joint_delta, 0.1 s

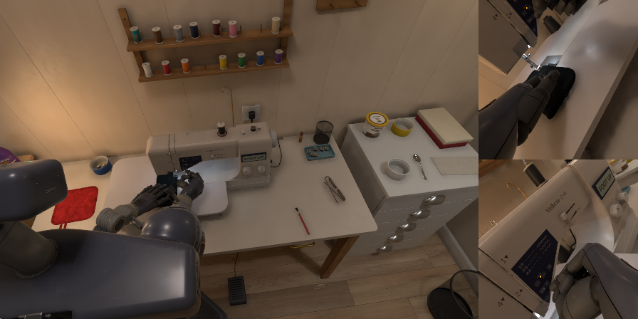R joints 34 -25 -38 116 -58 -24 125, 486 -180 913, 90 35 -25, 36 -93 0, 0, tips 21 44 80, 17 48 125, 6 43 75, -10 40 66, -23 39 60. L joints 36 -5 -71 110 -10 -60 2, 403 -30 795, 19 -5 -98, -84 51 -19, 29, tips 56 -104 74, 27 -144 97, 4 -153 102, -18 -145 97, -39 -123 85. Torso joints 544. Base. Camera -173 -343 1749, 64 -5 -77, -12 -99 -4

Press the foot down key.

R503502492499494496504500t500500500i500500500m500500501r500500500l500500500 L498517489511505477516498t500500500i500500500m500503503r499501500l500500500 B500500500
